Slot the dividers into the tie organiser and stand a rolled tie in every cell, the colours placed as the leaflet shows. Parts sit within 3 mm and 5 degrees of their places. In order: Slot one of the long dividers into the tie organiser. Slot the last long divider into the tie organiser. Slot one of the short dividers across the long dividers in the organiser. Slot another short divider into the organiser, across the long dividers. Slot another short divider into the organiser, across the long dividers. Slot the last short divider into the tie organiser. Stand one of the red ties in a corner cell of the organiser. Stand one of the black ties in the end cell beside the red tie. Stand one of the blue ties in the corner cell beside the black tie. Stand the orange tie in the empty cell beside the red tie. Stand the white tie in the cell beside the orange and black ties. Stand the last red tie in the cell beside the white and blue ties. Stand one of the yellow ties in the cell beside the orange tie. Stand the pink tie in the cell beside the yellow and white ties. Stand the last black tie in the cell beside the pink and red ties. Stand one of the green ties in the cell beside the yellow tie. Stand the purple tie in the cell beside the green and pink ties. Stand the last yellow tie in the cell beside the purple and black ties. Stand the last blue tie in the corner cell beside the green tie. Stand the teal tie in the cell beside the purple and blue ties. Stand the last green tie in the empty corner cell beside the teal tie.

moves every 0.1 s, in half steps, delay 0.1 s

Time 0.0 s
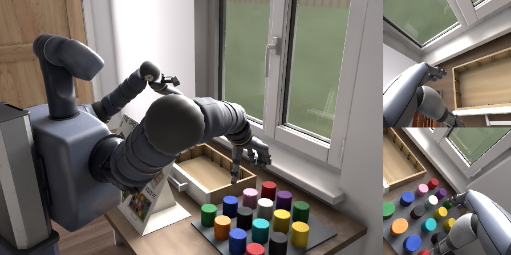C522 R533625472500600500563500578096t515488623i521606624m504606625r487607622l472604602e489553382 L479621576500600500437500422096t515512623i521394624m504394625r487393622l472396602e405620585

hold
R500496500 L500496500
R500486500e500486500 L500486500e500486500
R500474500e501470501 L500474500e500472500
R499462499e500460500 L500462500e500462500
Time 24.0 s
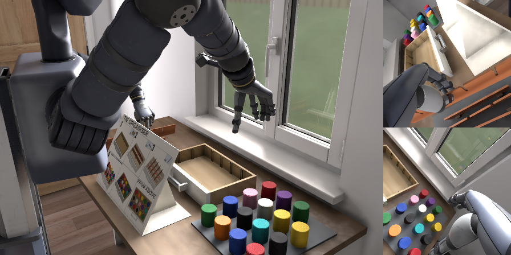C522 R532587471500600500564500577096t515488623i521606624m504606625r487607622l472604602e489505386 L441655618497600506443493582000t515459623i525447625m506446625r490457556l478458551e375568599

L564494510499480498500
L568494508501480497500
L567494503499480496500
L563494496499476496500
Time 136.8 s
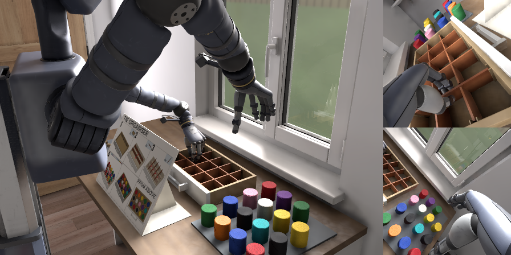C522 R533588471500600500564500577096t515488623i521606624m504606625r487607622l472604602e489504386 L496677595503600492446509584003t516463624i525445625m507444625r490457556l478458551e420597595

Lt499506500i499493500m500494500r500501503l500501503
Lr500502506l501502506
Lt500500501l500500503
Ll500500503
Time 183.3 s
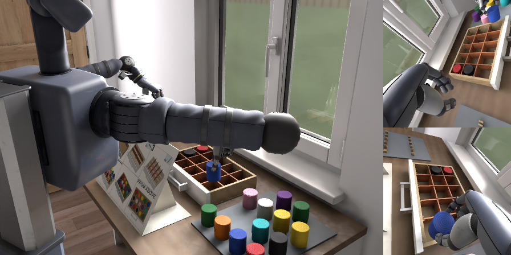C522 R513650534474596503509499600030t515516625i515576625m506545562r490542556l478542551e543579432 L455628622509600498403509522016t515469625i524438625m507437625r490460566l479461560e364589587

R457502577
R455502576
R454502575501502498500e495508587
R454502575e490506588
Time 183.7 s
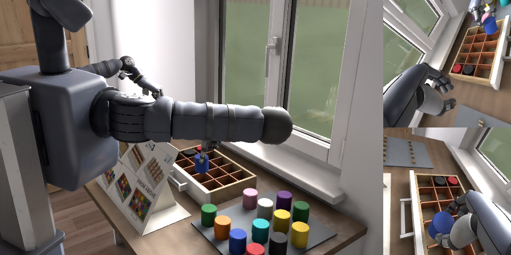C522 R503651551474596503509499600030t515516625i515576625m506545562r490542556l478542551e544582451 L455628622509600498403509522016t515469625i524438625m507437625r490460566l479461560e364589587

R455500576
R456498574
R457498572
R457498572
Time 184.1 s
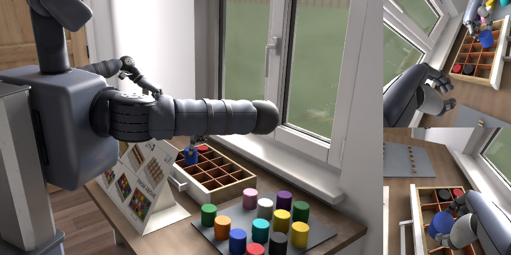C522 R493651568474597503510499600030t515516625i515576625m506545562r490542556l478542551e541584471 L455628622509600498403509522016t515469625i524438625m507437625r490460566l479461560e364589587

R456498571e469502576
R455496573
R457496577
R463502566
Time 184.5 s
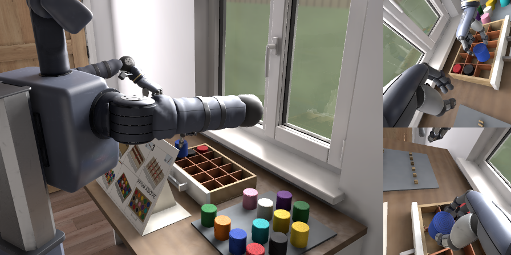C522 R484651584474597503510499600030t515516625i515576625m506545562r490542556l478542551e534585488 L455628622509600498403509522016t515469625i524438625m507437625r490460566l479461560e364590587

R473514544
R485526523
R495542509
R500552500
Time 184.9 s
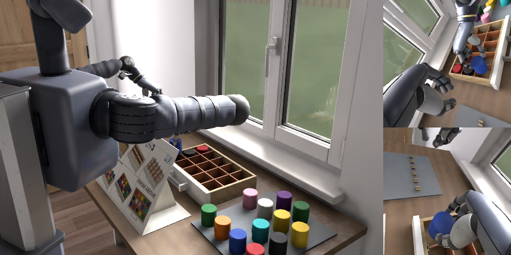C522 R478655593474597503510499600030t515516625i515576625m506545562r490542556l478542551e526588498 L455628622509600498403509522016t515469625i524438625m507437625r490460566l479461560e364589587

R503554499e490524501
R503548499e491520504
R500538500
R500524500
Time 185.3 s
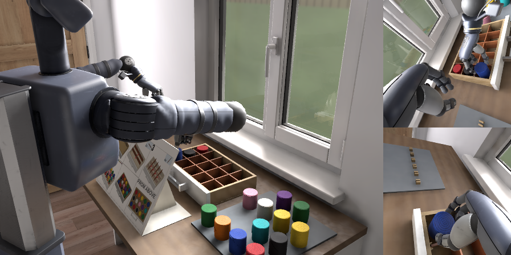C522 R479667593474597503510499600030t515516625i515576625m506545562r490542556l478542551e524594499 L455629622509600498403509522016t515469625i524438625m507437625r490460566l479461560e364589587

R500508500
R501502498
hold
hold
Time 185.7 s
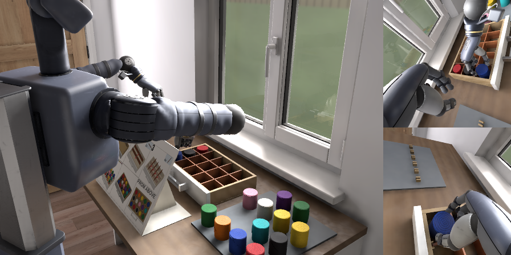C522 R479669593474597504510499600030t515516625i515576625m506545562r490542556l478542551e524596499 L455628622509600498403509522016t515469625i524438625m507437625r490460566l479461560e364589587

R500504500
R501510503
R499512502t500513498r499501500
R500512500
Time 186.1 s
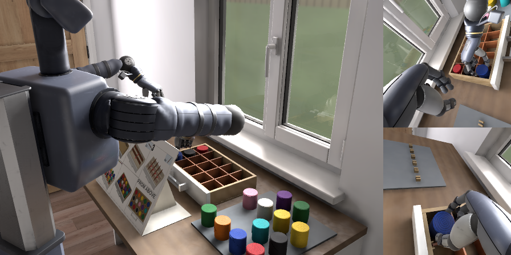C522 R479670593474597504510499599030t515516625i515576625m506545562r490542556l478542551e523597499 L455628622509600498403509522016t515469625i524438625m507437625r490460566l479461560e364589587

R498510499
R498508499
R500504500
hold
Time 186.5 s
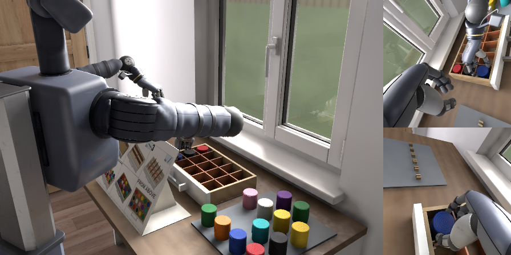C522 R479672593474597504510499600029t514516624i515576625m506545562r489543556l478542551e522598499 L455628622509600498403509522016t515469625i524438625m507437625r490460566l479461560e364589587

hold
Rt501506499i501494499
Rt500499500i500499500
Rt500498500i500501500
Rt500497500i500503500
Rt499496500i500504500
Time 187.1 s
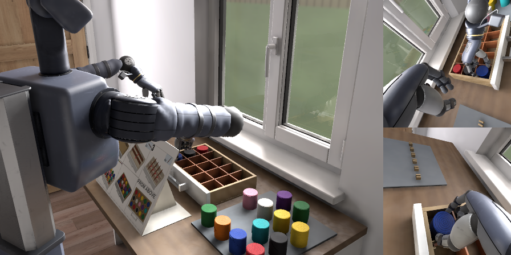C522 R479672593474597504510499600030t515515624i515576625m506545562r489543556l478542551e522598499 L455628622509600498403509522016t515469625i524438625m507437625r490460566l479461560e364589587

hold
Ri500505500
Rt498495500
Rt498494500i500506500
R500502500500500500500t498493500i500507500
hold
Rt497492500i500508500
Rt497491500i500509501
Rt497490500
Ri501510501
Rt496489500i501511500
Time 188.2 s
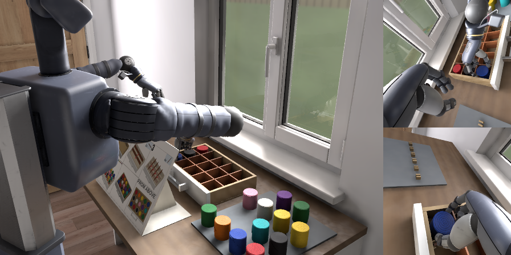C522 R479672593474597504510499599031t516514624i515577626m506545562r489543556l478542551e522598499 L455628622509600498403509522016t515469625i524438625m507437625r490460566l479461560e364589587

hold
Rt495488500i500512500
Rt495487500i500513500
hold
Rt494486499i500514499
Rt494485499i500515499
Rt494484498i501515499
Ri501516499
Rt494483498
Rt493483499i501517500
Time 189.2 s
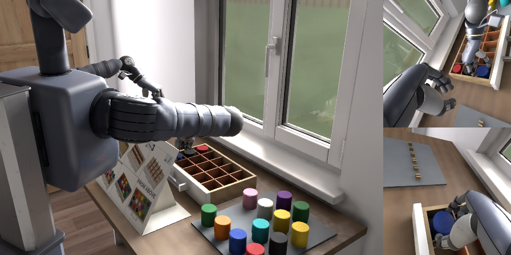C522 R479672593474597503511500599032t516514624i515578625m506545562r489543556l478542551e522598500 L455628622509600498403509522016t515469625i524438625m507437625r490460566l479461560e364589587

Rt493482499
Rt498492501i500502501m500499511r501497510l501497508
Rt499500500i500494499m500499510r501498508l501498507
Rt500504500i501491499m500500503r500500502l500500502
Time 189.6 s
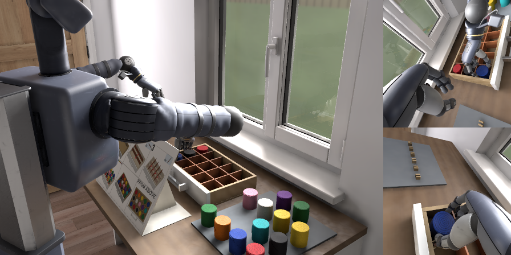C522 R479672593474597503511500599031t516514625i515577625m506543569r490541561l479539555e522598500 L455628622509600498403509522016t515469625i524438625m507437625r490460566l479461560e364589587

Rt500502499i501494499m500500497r500500497l500500498
R500496500r500500497l500500498
R500484500t499501500i500497500m500500498l500501499
R502468501t499501500m500501500l500501500
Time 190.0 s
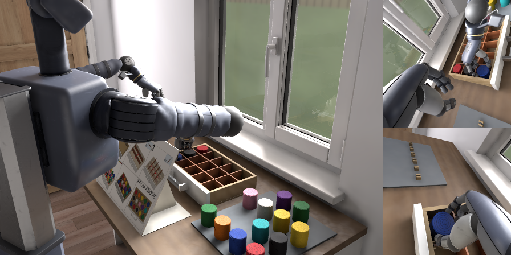C522 R479672593474597503510499599031t516513624i516575625m506543568r490541560l479540555e522598500 L455628622509600498403509522016t515469625i524438625m507437625r490460566l479461560e364589587

R499456502t500501500i500498500m500500501r500500501
R507448488m500500502r500500502l501499502e521466487
R522444460t501501500i500499500m500500503e539460462
R536454435r500500502l500499502e550468439
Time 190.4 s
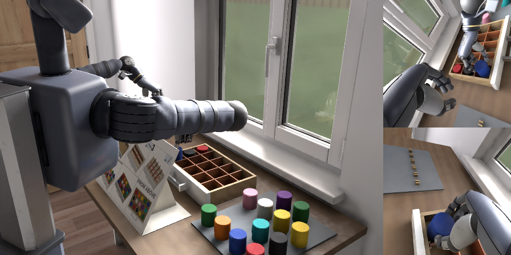C522 R480662591475597504510499599032t515512624i515575625m506544569r490541562l479540556e525593498 L455629623509600498403509522016t515469625i524438625m507437625r490460566l479461560e364589587

R546478422m500500502e550480427
R551496416499498502500t499500500i500507500m500500504r500499503l500500502e545488420
R551500414499496502500r500500502e541488415
R550500415r500500502l500500502e534486414
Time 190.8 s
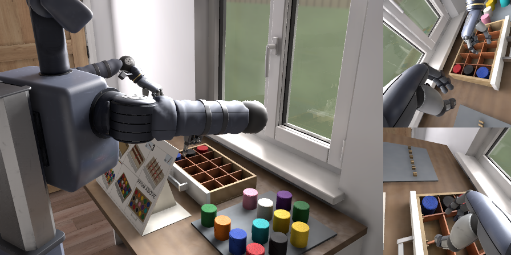C522 R490657574474597504510499600033t515513624i515578625m506544573r490540564l479539558e536588482 L455628622509600498403509522016t515469625i524438625m507437625r490460566l479461560e364589587

R551502416498496499500e529486415
R550500418e523484414
R549498420e518482411
R549498420500498500500
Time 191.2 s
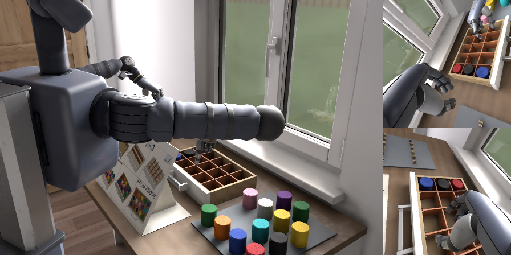C522 R502657556475597503508499600035t515513624i515581625m506544574r490541566l478539559e543585463 L455628622509600498403509522016t515469625i524438625m507437625r490460566l479461560e364589587

R551502416499496502500
R553500417
R552500419500498500500
R546500418500496500500
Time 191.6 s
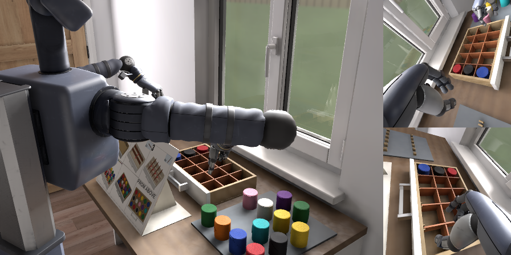C522 R513657537474597503506499600035t515513624i515581625m506544574r490541566l478539559e544581443 L455628622509600498403509522016t515469625i524438625m507437625r490460566l479461560e364589587

R536500415
R523500410
R509500406498498499500
R499502403498496499500
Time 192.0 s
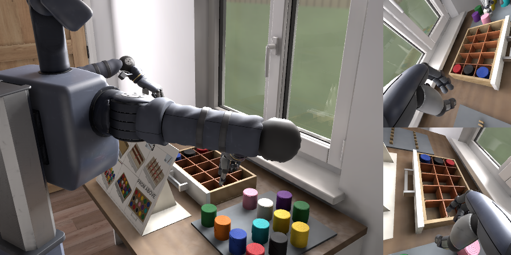C522 R520657518474597503504498600035t515513624i515581625m506544574r490541566l478539559e541579423 L455628622509600498403509522016t515469625i524438625m507437625r490460566l479461560e364589587

R496502404
R497502407499498502500e453492416
R499502408499498502500e446492417
R499506408e446490424
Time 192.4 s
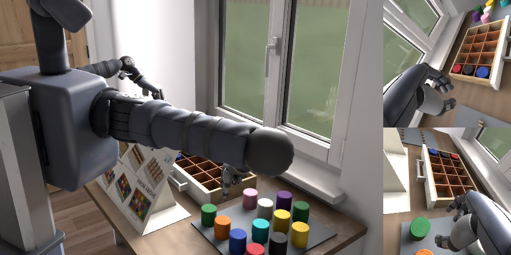C522 R520658497474597502503499600035t515513624i515581625m506544574r490541566l478539559e532576403 L455629622509600498403509522016t515469625i524438625m507437625r490460566l479461560e364589587

R499516412e448490437
R498530435500498500500
R500544470
R500538496
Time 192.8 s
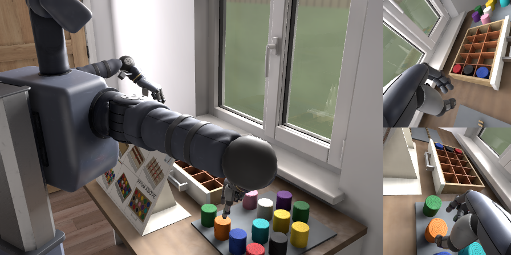C522 R519662480474597502502498600035t515513624i515581625m506544574r490541566l478539559e521574390 L455628622509600498403509522016t515469625i524438625m507437625r490460566l479461560e364589587

R501518503
R500504500
hold
hold
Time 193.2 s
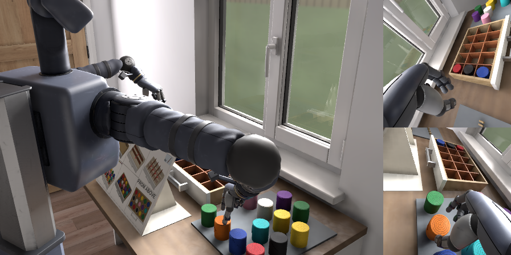C522 R519666481474597502501499600035t515513624i515581625m506544574r490541566l478539559e523575392 L455629622509600498403509522016t515469625i524438625m507437625r490460566l479461560e364589587

R500506500t500496500i500504500
R499514502
R499520502
R502524501
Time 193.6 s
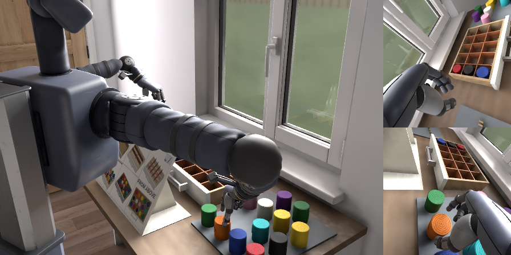C522 R519668481474597502501499600040t515509624i515584625m506544574r490541566l478539559e523575393 L455628622509600498403509522016t515469625i524438625m507437625r490460566l479461560e364589587

R500520500i500501500
R499514502
R500508500
hold
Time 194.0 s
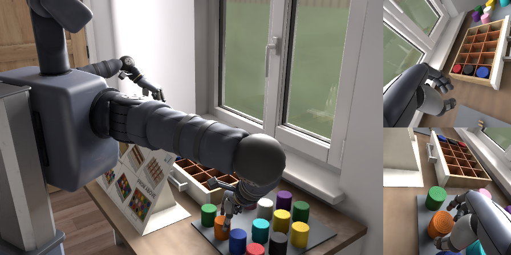C522 R519672481474597502501499600041t515508624i515585625m506544574r490541566l478539559e526576395 L455628622509600498403509522016t515469625i524438625m507437625r490460566l479461560e364589587

hold
Rt500505500i500495500
hold
Rt500505500i500495500
Rt500504500i500495500
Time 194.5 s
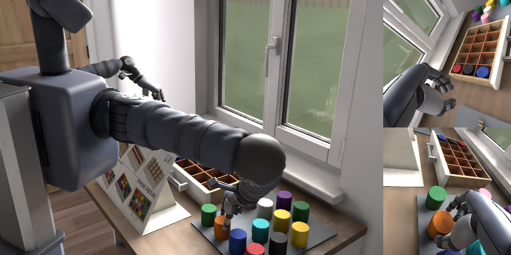C522 R519672481474597502501499600035t515512624i515581625m506544574r490541566l478539559e526576395 L455628622509600498403509522016t515469625i524438625m507437625r490460566l479461560e364589587

Ri500495500
Rt501503500i500495500
Rt501501500i500498500
Rt501506499i501494499m500500498r500500499l500500499
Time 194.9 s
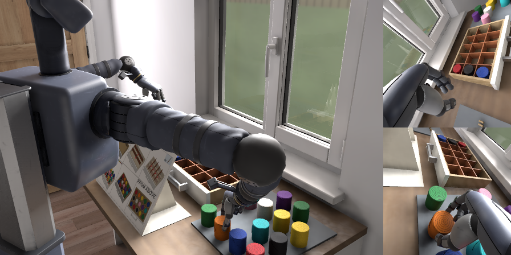C522 R519672481474597502501499600031t515514624i515577625m506544574r490541566l478539559e526576395 L455628622509600498403509522016t515469625i524438625m507437625r490460566l479461560e364589587

Rt500511499i501490499m500500497r500500497l501500497
Rt500511499m500500497
Rt500513499i501488499m500500497r500500497l501501497
Ri501488498m500500497r500500497l501500498
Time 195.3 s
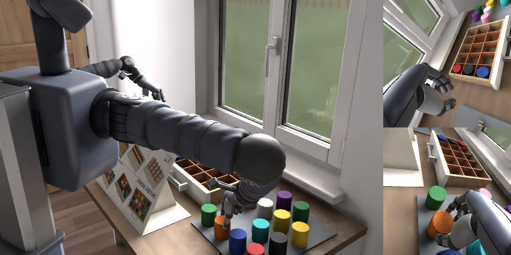C522 R519672481474597502501499600029t515516624i515576625m506544571r490540563l479539557e526576395 L455628622509600498403509522016t515469625i524438625m507437625r490460566l479461560e364589587

Rm500500497l500500498
Rm500500497r500500497l500500498
hold
R500496500m500500497r500501497l500501498
R499480502
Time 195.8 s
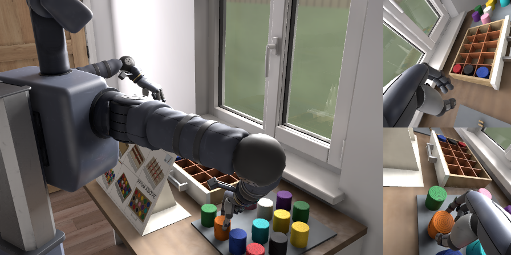C522 R519672481474597502501499600029t515516624i515576625m506544567r491540559l479540554e526576395 L455628622509600498403509522016t515469625i524438625m507437625r490460566l479461560e364589587

R499460502m500500497l500501498
R500436500r499501498
R498420503
R500424530m500501499r499501499l500501499
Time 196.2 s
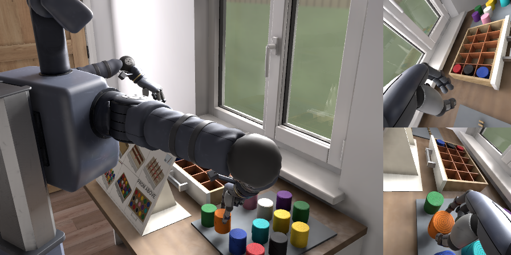C522 R519664481474597502502499600029t515516625i515576625m506544564r490541557l479541552e522574391 L455628622509600498403509522016t515469625i524438625m507437625r490460566l479461560e364589587

R503442561
R502470582499502502500
R500490590499506502500
R499500591500506500500
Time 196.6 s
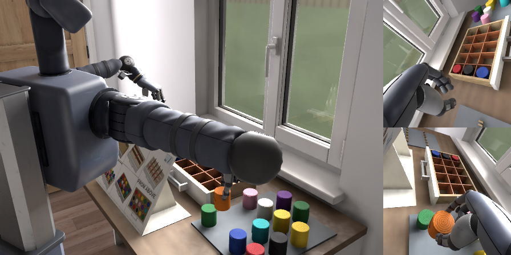C522 R520651492474597501502499600030t515516625i515576625m506545563r490542556l478542551e525574395 L455628622509600498403509522016t515469625i524438625m507437625r490460566l479461560e364589587

R501500592501506498500
R503500593501506498500
R505498594502506501500e541508587
R503496593502506501500e534504590
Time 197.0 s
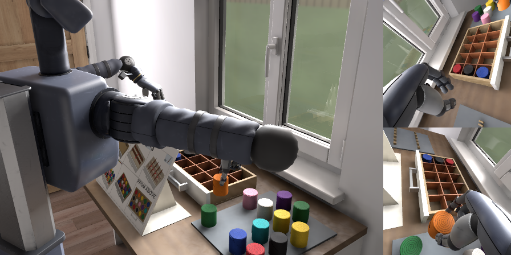C522 R520651513474597502506500600030t515516625i515576625m506545563r490542556l478542551e537578413 L455628622509600498403509522016t515469625i524438625m507437625r490460566l479461560e364589587

R499498591501506498500
R496500589501506498500
R494498588500506500500
R496498589500506500500
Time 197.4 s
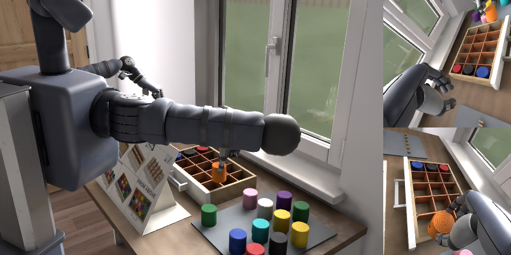C522 R520651534474597504511499599030t515516625i515576625m506545563r490542556l478542551e543579433 L455628622509600498403509522016t515469625i524438625m507437625r490460566l479461560e364589587

R499498591501506498500
R498500593501506498500
R496500594501506498500e494502588
R495500591500506500500e489500590
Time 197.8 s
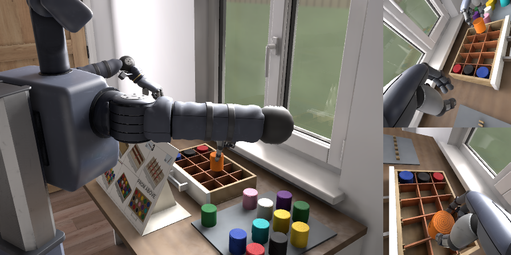C522 R519651554474597504515500599030t515516625i515576625m506545563r490542556l478542551e544581453 L455628622509600498403509522016t515469625i524438625m507437625r490460566l479461560e364589587

R495498591501506498500
R498498590501506498500
R499496591503506499500
R498496593503506499500
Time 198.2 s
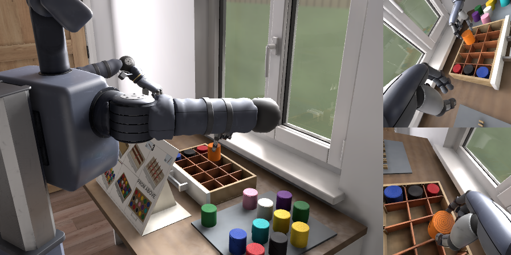C522 R518651575475597505519500598030t515516625i515576625m506545563r490542556l478542551e541582472 L455628622509600498403509522016t515469625i524438625m507437625r490460566l479461560e364589587

R494500588500506500500
R495510571e465508567
R497520546501502498500
R499534522
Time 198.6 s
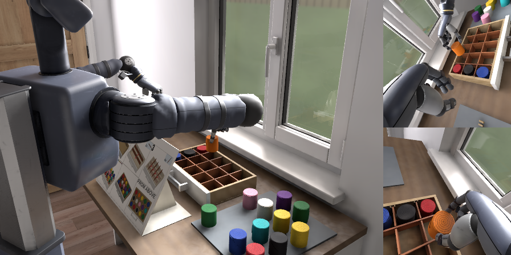C522 R517652593474596506523500597030t515516625i515576625m506545563r490542556l478542551e533585489 L455629623509600498403509522016t515469625i524438625m507437625r490460566l479461560e364589587

R500548504
R503554499
R500552500
R497544501
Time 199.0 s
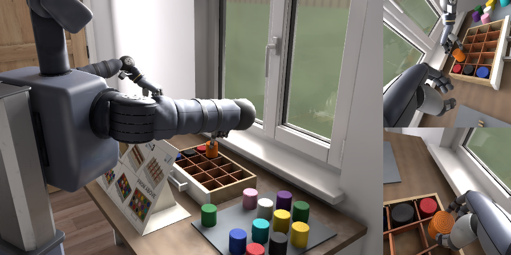C522 R517661596475597507523499597030t515516625i515576625m506545563r490542556l478542551e529591493 L455628622509600498403509522016t515469625i524438625m507437625r490460566l479461560e364589587

R498532499
R500514500
R501504498
hold
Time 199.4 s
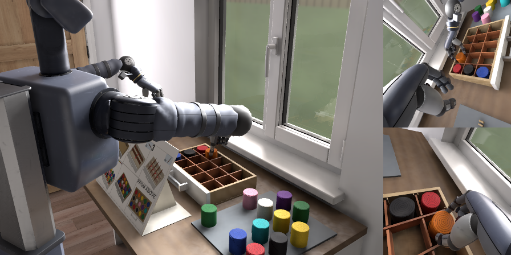C522 R517668596475597507523499597030t515516625i515576625m506545563r490542556l478542551e528595494 L455628622509600498403509522016t515469625i524438625m507437625r490460566l479461560e364589587

hold
R498506499
R499512497
R499514497
